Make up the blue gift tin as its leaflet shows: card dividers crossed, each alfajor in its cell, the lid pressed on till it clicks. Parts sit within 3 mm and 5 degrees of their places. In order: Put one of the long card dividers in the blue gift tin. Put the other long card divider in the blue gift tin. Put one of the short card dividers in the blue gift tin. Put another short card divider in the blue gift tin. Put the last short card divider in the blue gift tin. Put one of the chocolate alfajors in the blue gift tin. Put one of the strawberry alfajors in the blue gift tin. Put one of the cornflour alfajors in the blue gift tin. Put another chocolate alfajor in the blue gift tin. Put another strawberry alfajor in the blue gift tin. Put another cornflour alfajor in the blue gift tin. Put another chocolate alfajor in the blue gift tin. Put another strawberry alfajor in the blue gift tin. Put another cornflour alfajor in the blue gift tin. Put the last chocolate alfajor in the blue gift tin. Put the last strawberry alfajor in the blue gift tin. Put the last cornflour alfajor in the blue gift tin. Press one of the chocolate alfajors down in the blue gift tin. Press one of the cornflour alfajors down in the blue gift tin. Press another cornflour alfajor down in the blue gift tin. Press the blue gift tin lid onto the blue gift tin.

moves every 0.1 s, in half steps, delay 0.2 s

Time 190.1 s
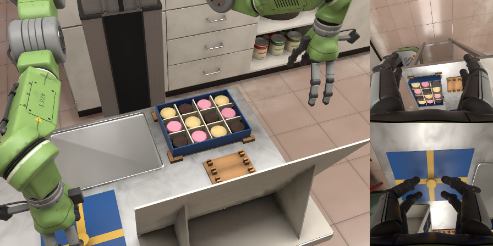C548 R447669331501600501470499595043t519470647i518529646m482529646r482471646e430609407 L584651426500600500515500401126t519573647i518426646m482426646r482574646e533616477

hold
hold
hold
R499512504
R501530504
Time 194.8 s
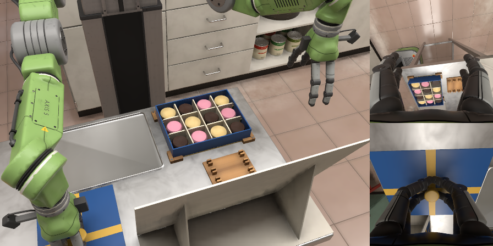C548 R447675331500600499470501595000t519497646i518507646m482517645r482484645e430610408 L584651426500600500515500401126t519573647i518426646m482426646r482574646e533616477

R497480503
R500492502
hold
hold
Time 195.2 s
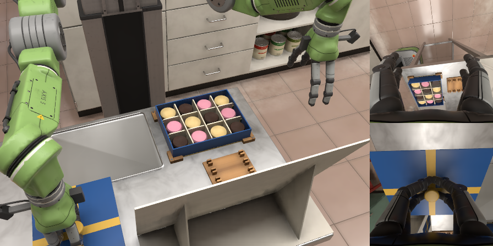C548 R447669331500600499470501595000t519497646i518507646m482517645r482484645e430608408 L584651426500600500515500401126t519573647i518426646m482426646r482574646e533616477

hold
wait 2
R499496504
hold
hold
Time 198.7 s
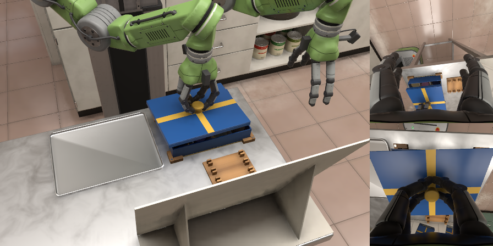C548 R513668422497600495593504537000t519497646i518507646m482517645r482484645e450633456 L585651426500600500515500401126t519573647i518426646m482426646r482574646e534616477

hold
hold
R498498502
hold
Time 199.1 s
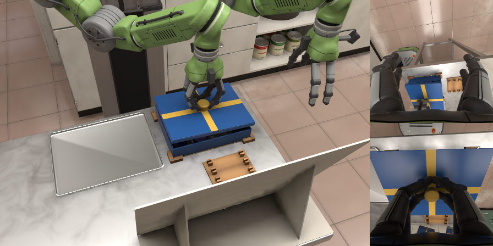C548 R517669424497600496595504531000t519497646i518507646m482517645r482484645e452633457 L584651426500600500515500401126t519573647i518426646m482426646r482574646e533616477

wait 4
R496498499
hold
hold
hold
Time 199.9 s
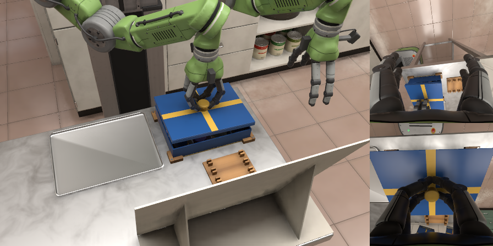C548 R516669424498600496595504532000t519497646i518507646m482517645r482484645e452634457 L584651426500600500515500401126t519573647i518426646m482426646r482574646e534616477

R500502502
R500506502
R498508502500498498500
R496508499
R495506497
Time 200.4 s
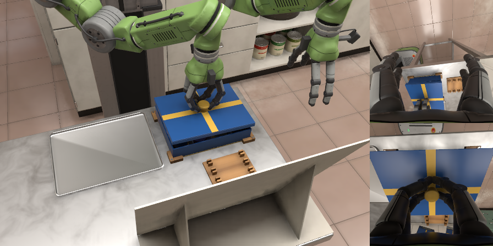C548 R517670424498600496595504532000t519497646i518507646m482517645r482484645e453634457 L584651426500600500515500401126t519573647i518426646m482426646r482574646e534616477

R493502492
R493500492502500500500
R495502497504500499500
R496506499505500497500
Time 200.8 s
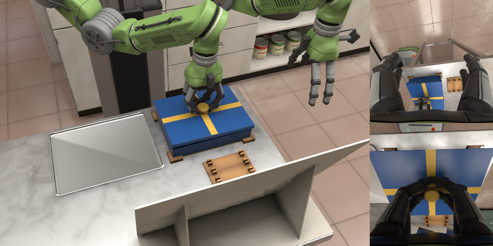C548 R516671423498600496595503532000t519497646i518507646m482517645r482484645e452635456 L584651426500600500515500401126t519573647i518426646m482426646r482574646e534616477

R496506499505500497500
R498506502
R499506504502500498500
hold
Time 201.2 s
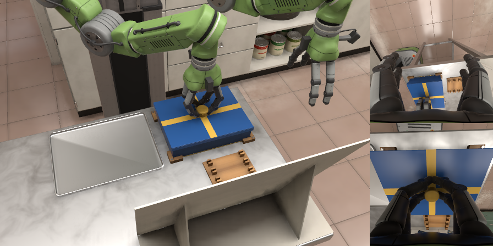C548 R516673422499600500595501532000t519497646i518507646m482517645r482484645e451636455 L585651426500600500515500401126t519573647i518426646m482426646r482574646e534616477

hold
hold
R500502502
R498506502
R497512503m500468483
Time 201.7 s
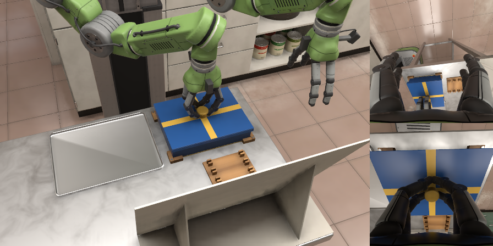C548 R516674422500600501595500532000t519497646i518507646m482517645r482484645e451636455 L584651426500600500515500401126t519573647i518426646m482426646r482574646e534616477

R497518503i500468479
R497524503
R497526503
R497526503
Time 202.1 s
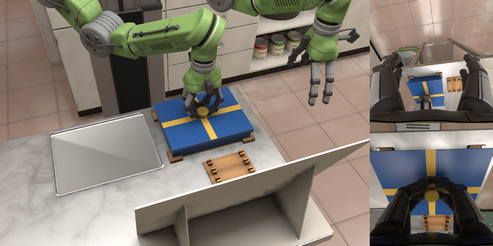C548 R516674422501600501595499532000t519497646i518507646m482517645r482484645e451637455 L584651426500600500515500401126t519573647i518426646m482426646r482574646e534616477

R497524503
R497516503
R497506503
R497498503
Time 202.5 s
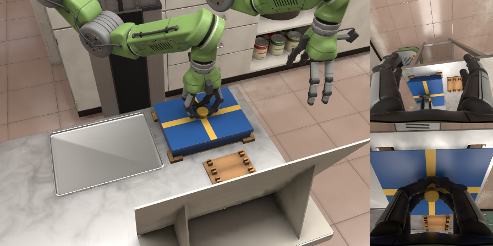C548 R516674422501600501595499532000t519497645i518506646m482516645r482484645e452637455 L584651426501600500515500401126t519573647i518426646m482426646r482574646e534616477

R497494503
R497492503
R497490503
hold
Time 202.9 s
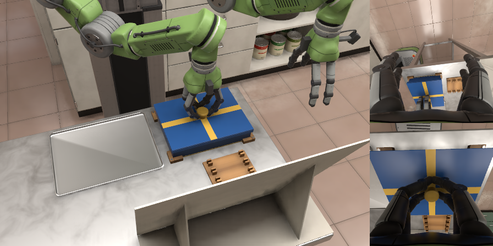C548 R516674422500600501595500532000t519497645i518507646m482516645r482484645e451637455 L585651426500600500515500401126t519573647i518426646m482426646r482574646e534616477

hold
hold
hold
R498498500
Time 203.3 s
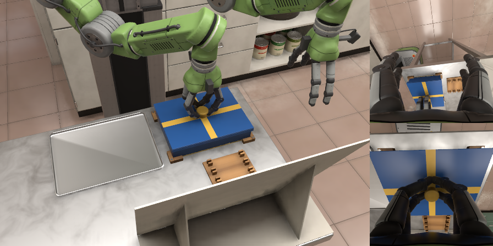C548 R516674423500600502595500532000t519497645i518507646m482517646r482484646e451637455 L585651426500600500515500401126t519573647i518426646m482426646r482574646e534616477

R498500502t500522487i500469480r500531483
Rt500511493i500481488m500478490r500522490
Rt500489500i500505498m500498498r500501498
Rt500475501i500523501m500513501r500486501e500484500
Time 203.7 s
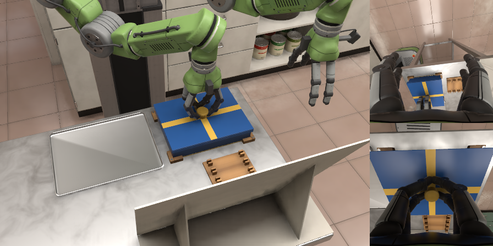C548 R516674422500600501595500532000t519497646i518507646m482517645r482484646e451637455 L585651426500600500515500401126t519573647i518426646m482426646r482574646e534616477

Ri500525502m500516501r500483501e500484500
R498498502t500480501m500517501r500483501e500490502
Rt500491500m500508500r500492500e500494500
Rm500502500r500498500
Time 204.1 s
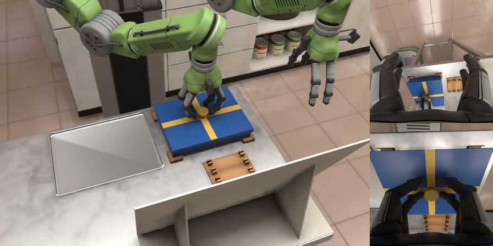C548 R516674423500600501595500532029t519477646i518522646m482525646r482475646e451636455 L584651426500600500515500401126t519573647i518426646m482426646r482574646e533616477

R498498502r500501500
R498486502r500502500
R496472501m500499500
R490454498
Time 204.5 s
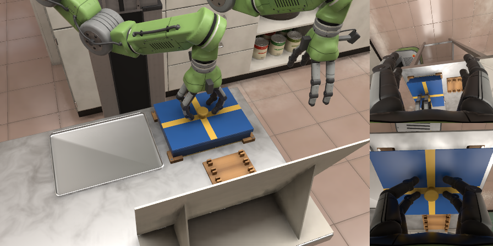C548 R516674423500600501595500532047t519468646i518531647m482533646r482467646e451635455 L584651426500600500515500401126t519573647i518426646m482426646r482574646e534616477

R481442494t500497500i500504500m500502500r500497500
R457448481t500491500i500509500m500508500r500491500
R431464467t500486500i500514500m500514500r500486500
R413474457t500487500i500513500m500513500r500487500
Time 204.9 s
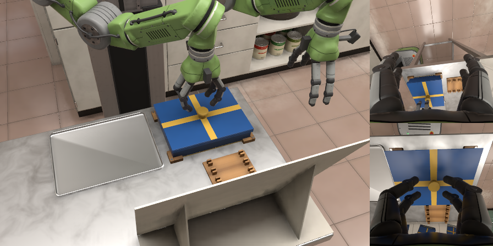C548 R515665422500600501595499532048t519468646i518532647m482532646r482468646e451630455 L585651426500600500515500401126t519573647i518426646m482426646r482574646e534616477

R408478454498502502500m500509500
R411482455
R422484461
R443488471
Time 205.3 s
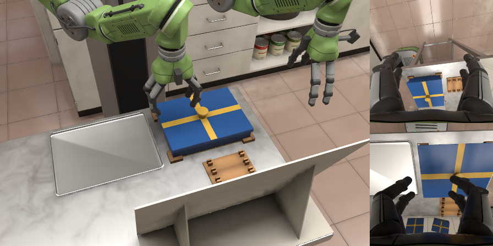C548 R496658412501600500595499532077t519453647i518546647m482546647r482454647e440624455 L584651426500600500515500401126t519573647i518426646m482426646r482574646e534616477

R463492482
R481496492
Re488462510
Re490464510
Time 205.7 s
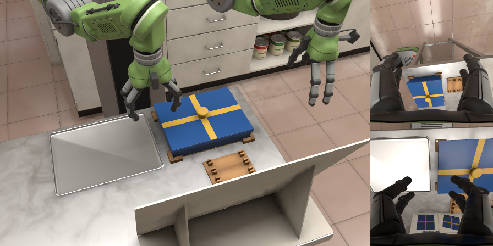C548 R486656406501600500595499532078t519452646i518547647m482547647r482453647e434621456 L584651426500600500515500401126t519573647i518426646m482426646r482574646e534616477

Re490464510
hold
hold
hold
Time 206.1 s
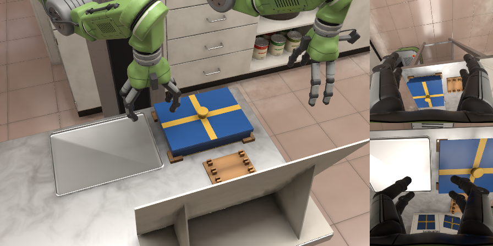C548 R485656406500600500595500532079t519452646i518547647m482547647r482453647e433621456 L584651426500600500515500401126t519573647i518426646m482426646r482574646e534616477

hold
hold
hold
hold
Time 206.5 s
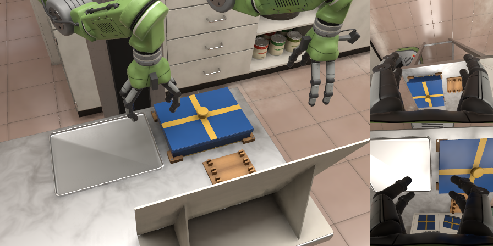C548 R485656406500600500595500532079t519452646i518547647m482547647r482453646e434621456 L584651426500600500515500401126t519573647i518426646m482426646r482574646e534616477

hold
hold
hold
hold
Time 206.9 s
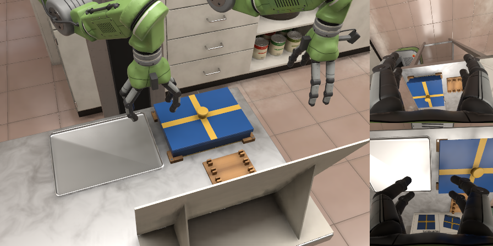C548 R485656406500600500595500532079t519452646i518547647m482547647r482453646e434621456 L584651426500600500515500401126t519573647i518426646m482426646r482574646e534616477

done
